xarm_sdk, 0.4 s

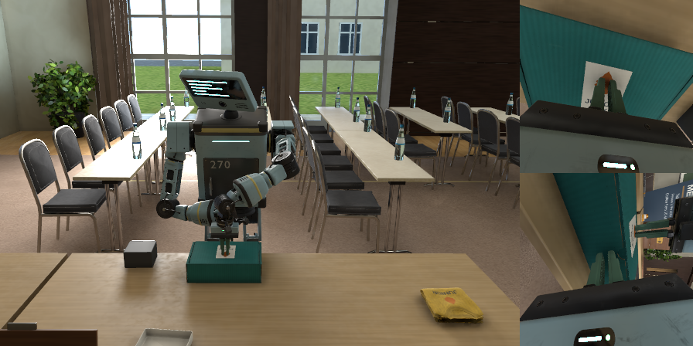R 340 -10 59, 93 0 -38, 38 1 93, 8. L 483 -10 100, 0 0 -100, -1 -100 0, 8. Base. Camera 2158 99 941, -96 2 -29, 2 100 1
right.set_servo_cartesian([339.8, -10.5, 58.8, 112.1, 0.8, 90.2])
right.set_gripper_position(65)
left.set_servo_cartesian([483.2, -10.2, 99.8, -180.0, 0.2, -0.6])
left.set_gripper_position(60)
base.move(0.0, 0.0, 0.0)

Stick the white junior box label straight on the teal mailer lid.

right.set_servo_cartesian([340.7, -10.5, 58.6, 112.1, 0.8, 90.2])
right.set_gripper_position(71)
left.set_servo_cartesian([473.7, -9.8, 96.8, -179.9, 0.6, -0.6])
left.set_gripper_position(69)
base.move(0.1, 0.2, 0.0)
